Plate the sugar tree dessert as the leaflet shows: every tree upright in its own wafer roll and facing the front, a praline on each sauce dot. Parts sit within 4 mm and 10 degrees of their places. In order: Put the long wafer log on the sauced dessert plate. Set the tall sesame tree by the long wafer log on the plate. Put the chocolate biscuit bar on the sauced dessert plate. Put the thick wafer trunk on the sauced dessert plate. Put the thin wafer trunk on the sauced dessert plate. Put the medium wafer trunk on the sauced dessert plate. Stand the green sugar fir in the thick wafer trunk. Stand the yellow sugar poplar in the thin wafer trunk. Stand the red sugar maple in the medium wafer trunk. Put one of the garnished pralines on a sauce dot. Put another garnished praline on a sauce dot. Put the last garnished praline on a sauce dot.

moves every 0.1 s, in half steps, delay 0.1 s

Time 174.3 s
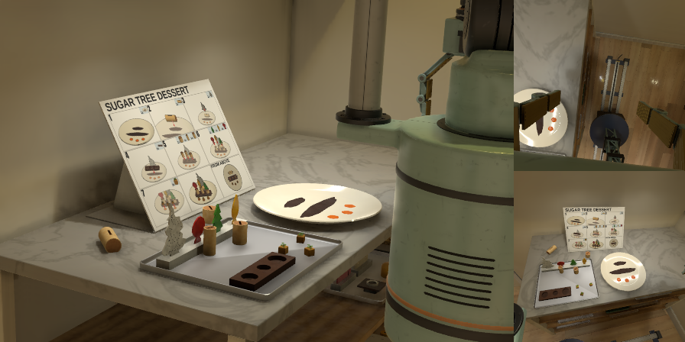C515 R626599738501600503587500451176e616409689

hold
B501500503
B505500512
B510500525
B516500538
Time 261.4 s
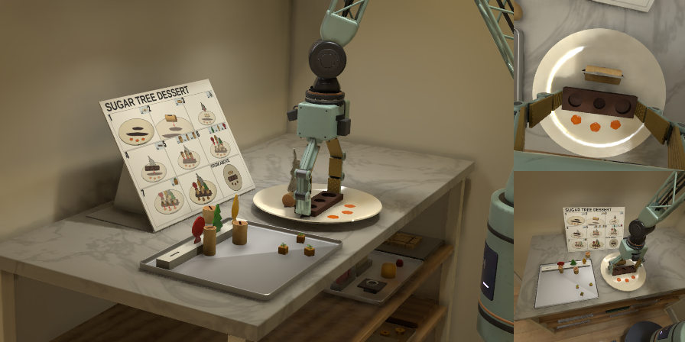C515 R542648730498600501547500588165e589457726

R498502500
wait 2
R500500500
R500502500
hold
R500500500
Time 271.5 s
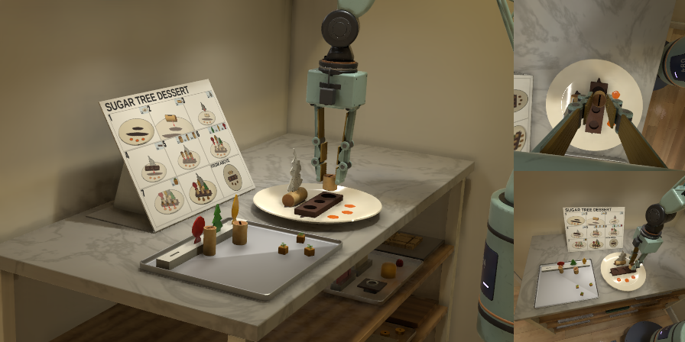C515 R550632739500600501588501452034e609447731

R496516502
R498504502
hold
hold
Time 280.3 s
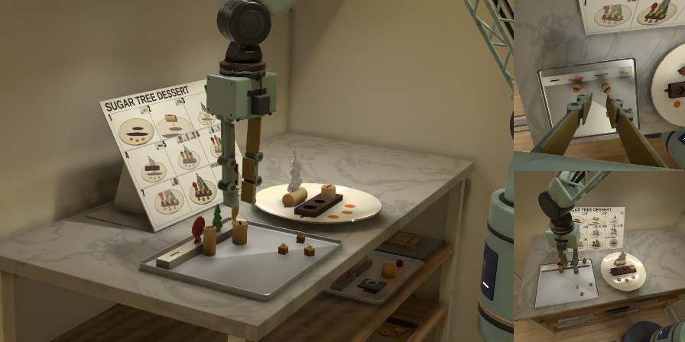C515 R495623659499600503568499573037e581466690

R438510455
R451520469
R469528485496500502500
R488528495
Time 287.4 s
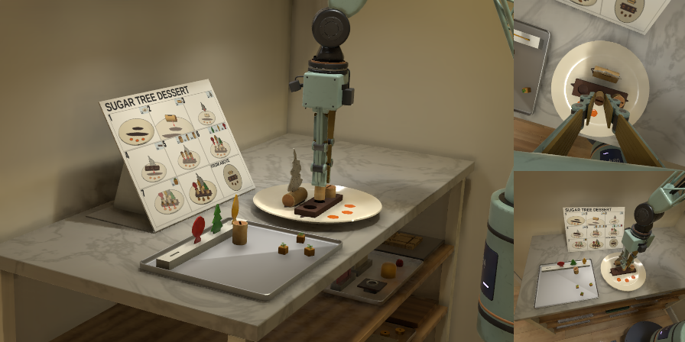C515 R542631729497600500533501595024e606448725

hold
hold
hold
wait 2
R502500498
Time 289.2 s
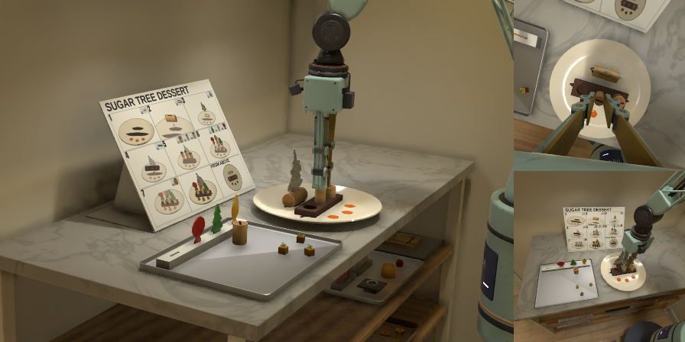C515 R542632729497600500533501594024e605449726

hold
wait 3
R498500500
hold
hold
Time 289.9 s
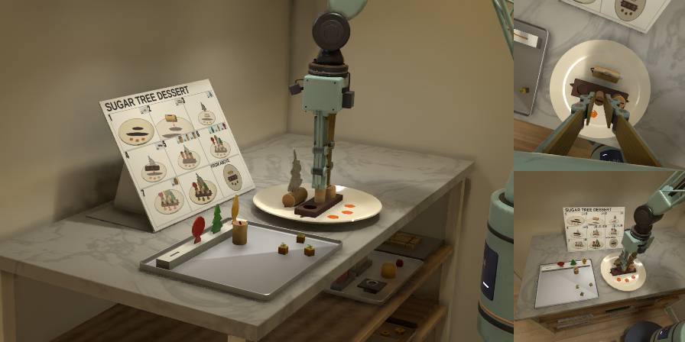C515 R542632729497600500533501594024e605449725

hold
R500502500
hold
R500504500
hold
R500504502
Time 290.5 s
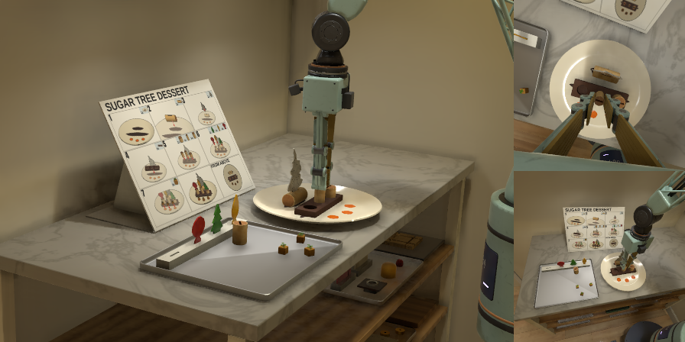C515 R542633729497600500533501594024e604449726

R500504502
R500504500
R500504498
hold
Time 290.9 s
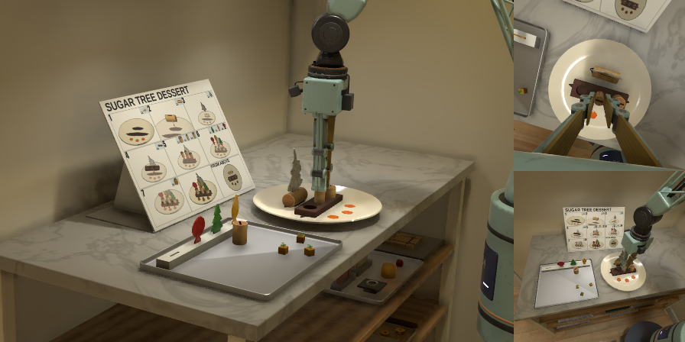C515 R542634730497600500533501594024e604450726

R498502500
hold
R500502500
hold
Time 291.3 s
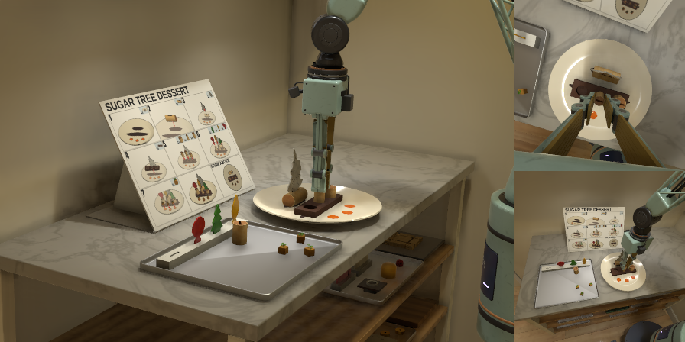C515 R542634729497600500533501594024e603450726

R502502500
hold
R500502500
hold
R500500500
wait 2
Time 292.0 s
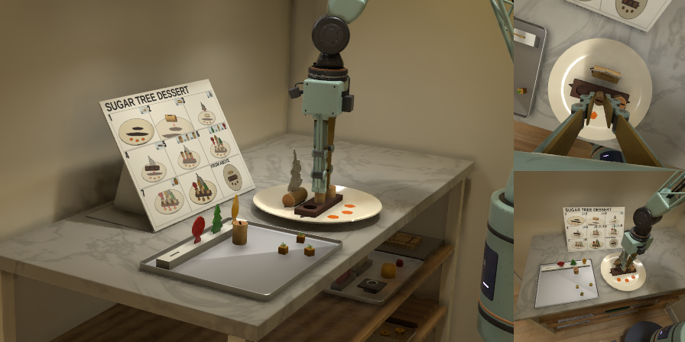C515 R542634729497600500533501594024e603450726

hold
hold
hold
R500500500500500500507
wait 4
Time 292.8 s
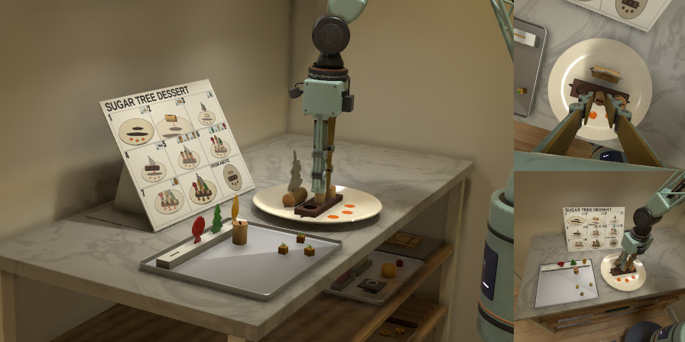C515 R542634729497600500533501594032e603450726

hold
R498488500
R498474500
R498456498
R495450491500502500500
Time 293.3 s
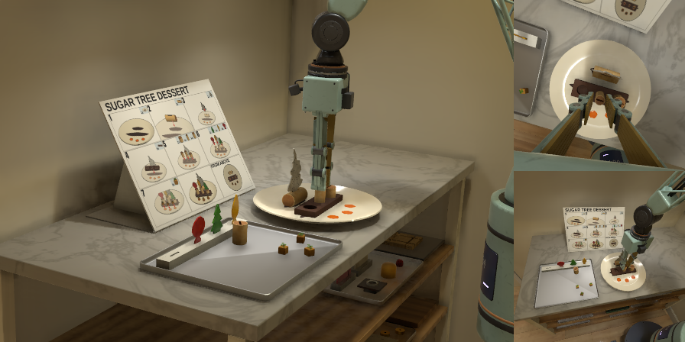C515 R542632729497600500533501594032e605449725

R481460468500510500500
R465478446500518498500
R457494433500522498500
R453500429500524500503
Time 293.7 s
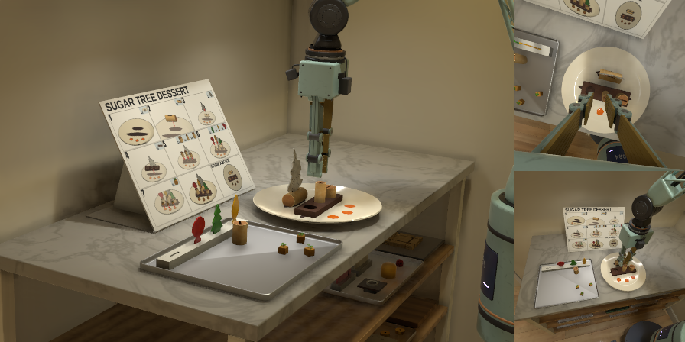C515 R538623723497600501539500592032e610447722

R453504429498524500500
R455506429496524500505
R455504429496524502500
R455500427498524502500
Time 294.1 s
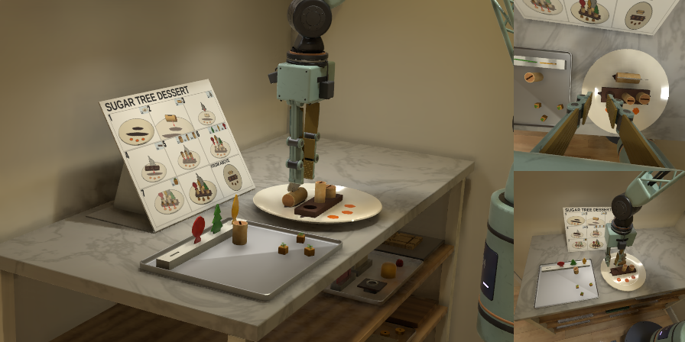C515 R528623708498600502555499583037e603450715

R453500427498524502500
R454502425496522502504
R456504425496522502500
R454504425498524502500
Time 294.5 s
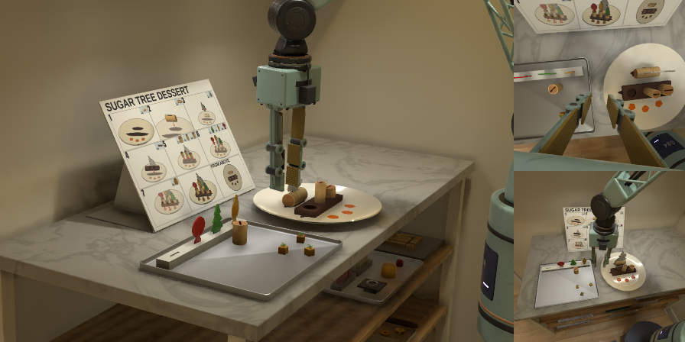C515 R519623693499600503569499572040e596454707

R453504427498524502500
R451504429496522504500
R446506436496518504500
R442510444498512502500
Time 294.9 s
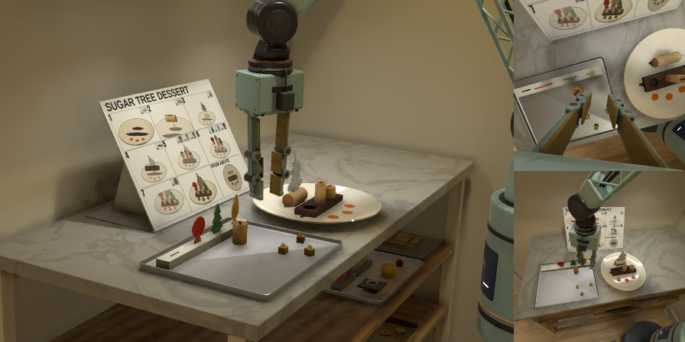C515 R509624677499600503581499559041e589459699

R446524458498506502500
R460534476
R479534492
R492530497
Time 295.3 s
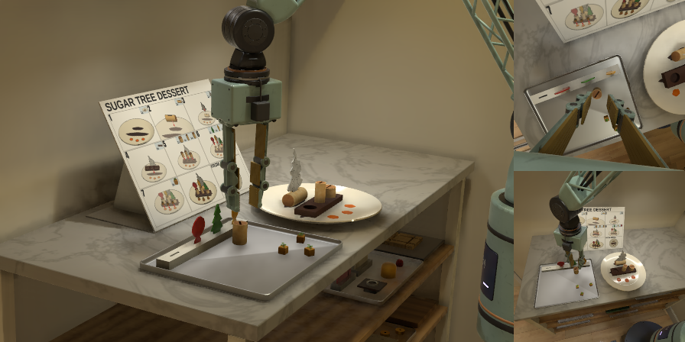C515 R498628668500600504584498554041e580466693

R500516500
hold
hold
R500508500
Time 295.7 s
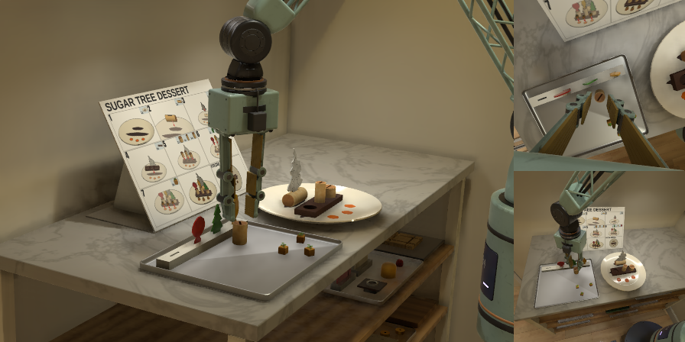C515 R497632667498600503584500554041e578468692

R500516500500500500503
R500520500500500500503
R502518502500500500503
R500518500500500500495
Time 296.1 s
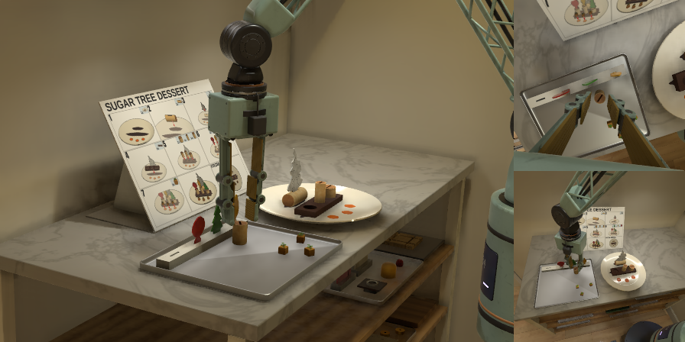C515 R497635667498600503584500554043e576469692

R500516500498500500493
R500516498
R500514500500500502504
R500510498
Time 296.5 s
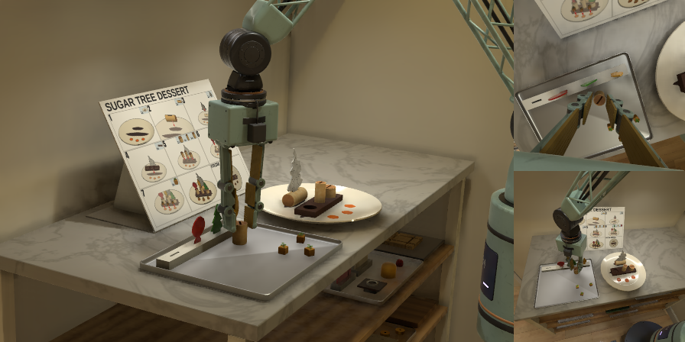C515 R497638668499600502584500554037e574471692

hold
hold
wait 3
R500500500500500500489
hold
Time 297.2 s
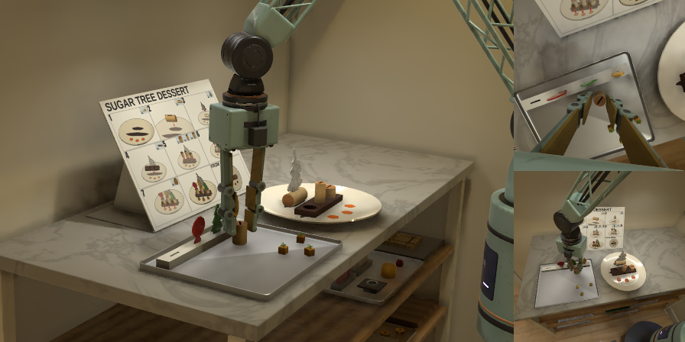C515 R497640667498600502584501554037e574471691

hold
hold
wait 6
R500490500
R500476498
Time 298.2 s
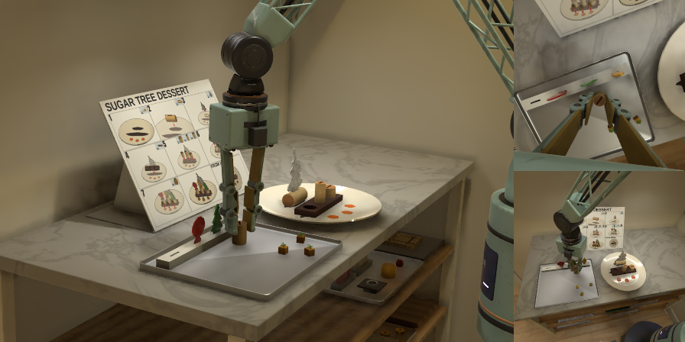C515 R497640667498600502584501554029e574471691

R502458500
R508450505500502498500
R528456521500512498500
R546472539500522498500
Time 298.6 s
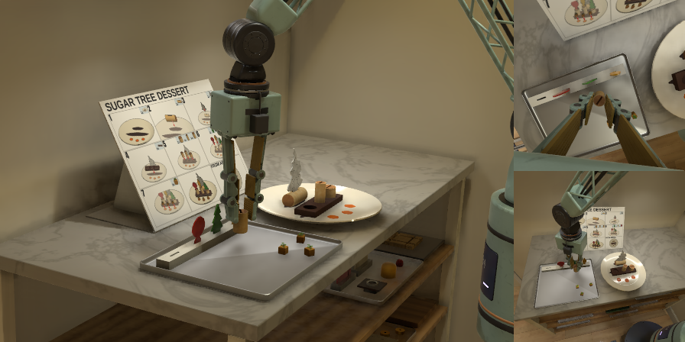C515 R498632668498600502584501554029e579467693

R557484552500526498500
R558492556500526498500
R560496559500528496500
R558496560502526496500
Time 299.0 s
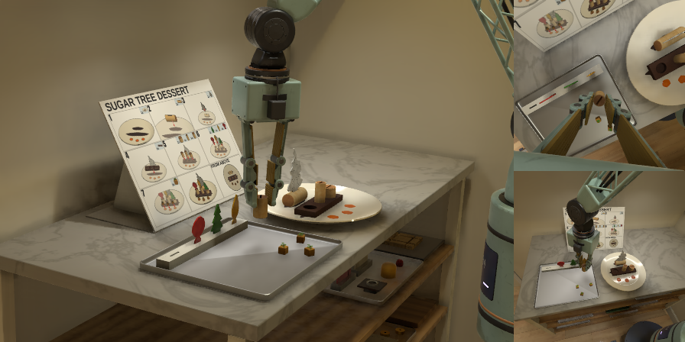C515 R510628677498600502592502538029e588460699

R552496564502522496500
R545496569502520496500
R541496571502520498500
R537496568502518498500
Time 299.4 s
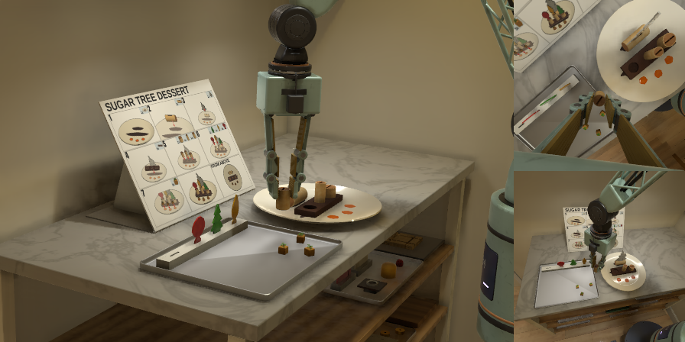C515 R521627691499600501598501521029e596454707

R537494566504518498500
R539492566504518498500
R541492569504518498500
R539496568504516498500
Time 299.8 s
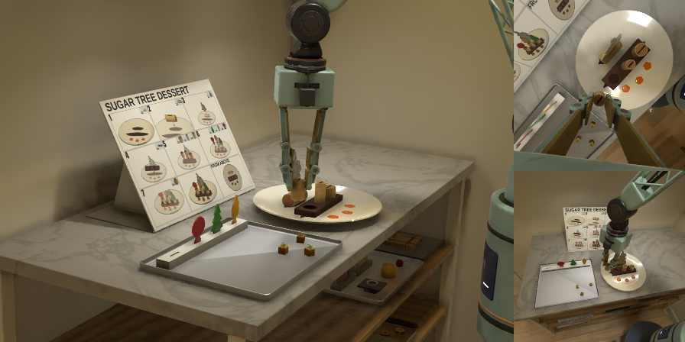C515 R530626705499600502600501507029e602450714

R529516553504512498500
R519532534504508498500
R507538515
R504528504502500498500
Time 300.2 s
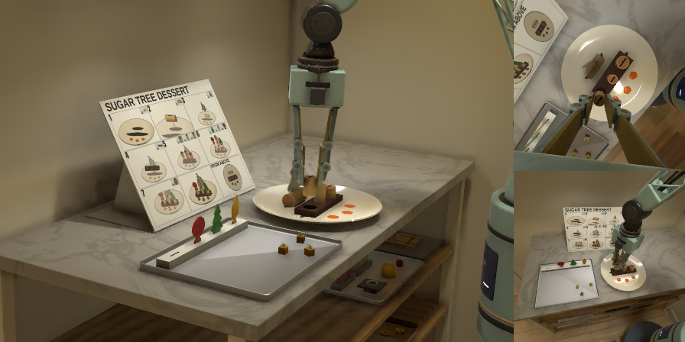C515 R537628716499600502600501497029e604449720

R500514500
R500504500
hold
hold
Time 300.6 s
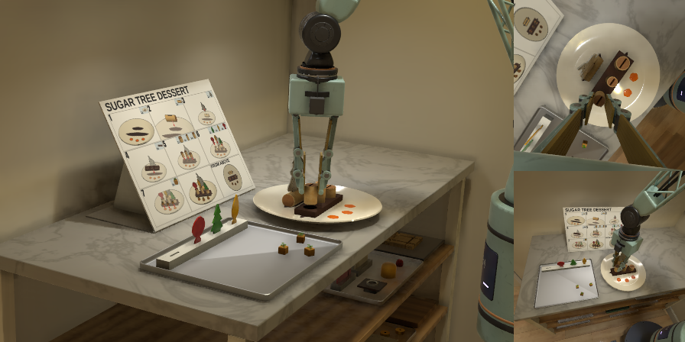C515 R537632717500600503600500497029e601451719

hold
R500504500
R500508498
R498510498
R500508500
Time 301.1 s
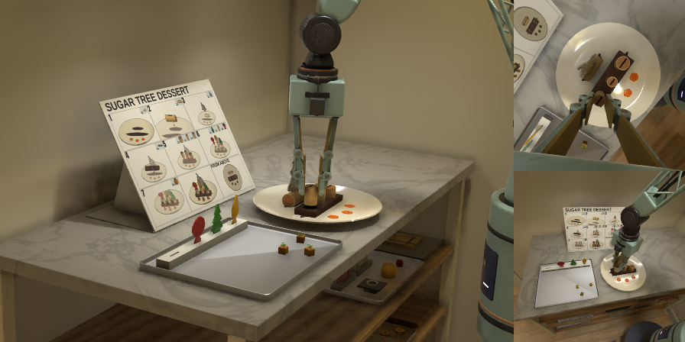C515 R537633717500600503600500497029e600451719

hold
R500502500
hold
hold
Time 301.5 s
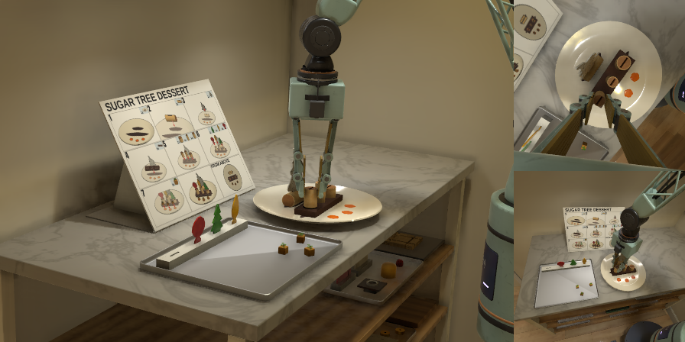C515 R537634717500600503600500497029e599452719

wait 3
R500502500
hold
R500504500
hold
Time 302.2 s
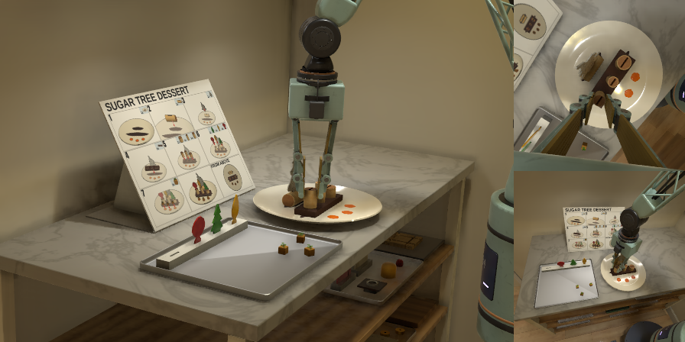C515 R537635717500600503600500497029e599452719

R500504500
R500504500
R500504500
R500504500
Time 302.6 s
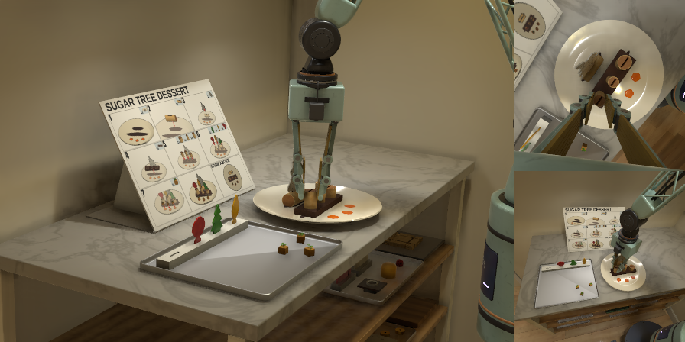C515 R537636717500600503600500497029e598452719

R500504500
R500504500
R502504500
hold
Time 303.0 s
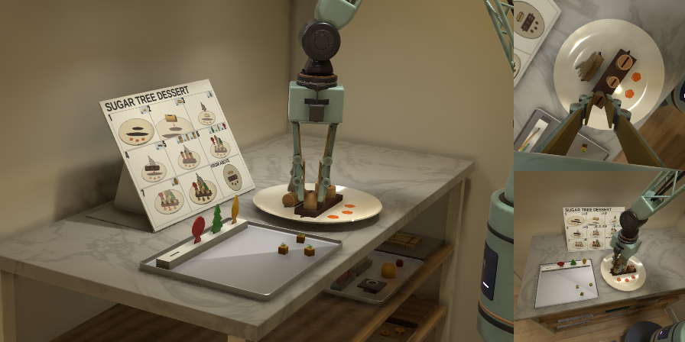C515 R537636717500600503600500497029e597453719

R500502500
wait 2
R500502500
hold
R500500500
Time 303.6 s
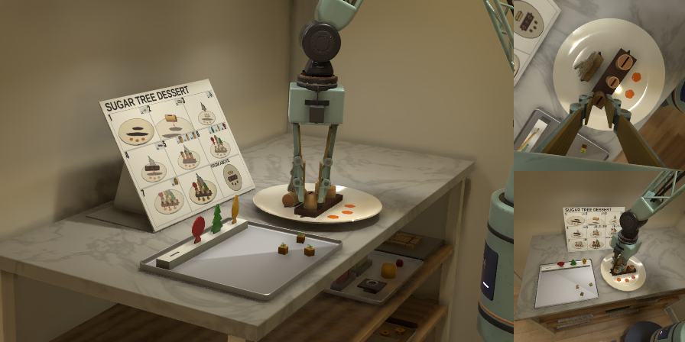C515 R537637717500600503600500497029e597453719

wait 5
R500500500500500500514
R500500500500500500508
hold
hold
hold
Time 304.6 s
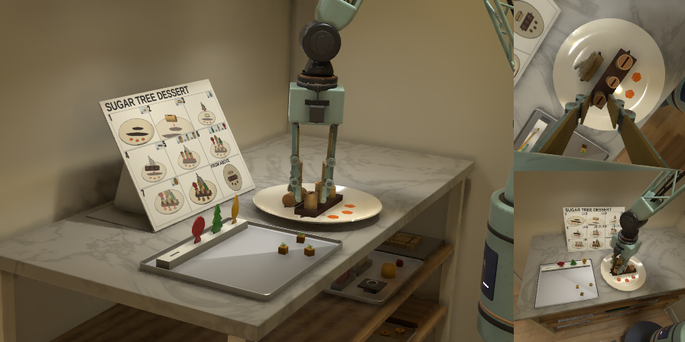C515 R537637717500600503600500497037e597453719

hold
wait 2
R500488498
R500474498
R500456500
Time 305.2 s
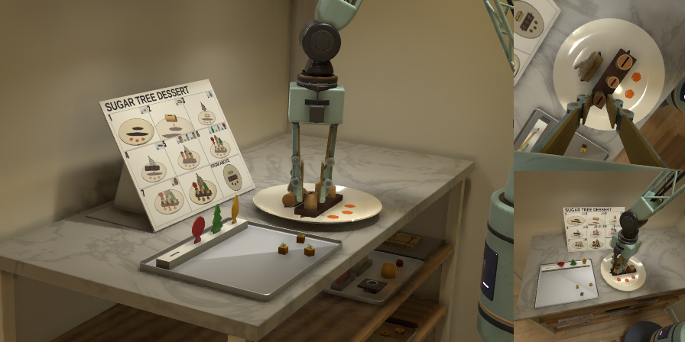C515 R537636716500600503600500497037e597453719

R496446498500502500500
R480444484500508500500
R459454466500514498500
R441472452500520498500
